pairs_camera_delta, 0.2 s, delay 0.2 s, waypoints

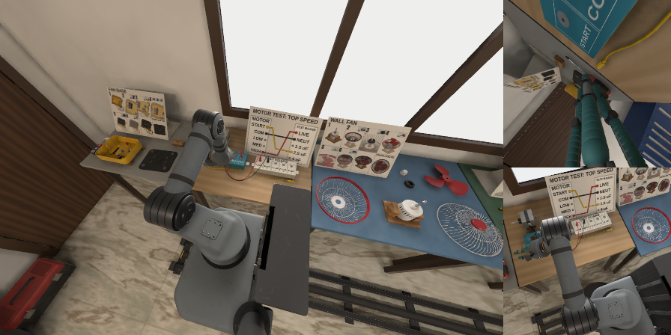R -336 -59 1005, -68 -1 73, 51 71 49, 25. Base. Head -77 54. Camera 857, 0 -58 -81

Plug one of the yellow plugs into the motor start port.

position x=-1 y=+16 z=+34 rotation rx=+0.5 ry=-1.7 rz=+2.8 | base forward=+0 left=+0 turn_left=+0.0 | head pan=+0.4 tilt=+0.0
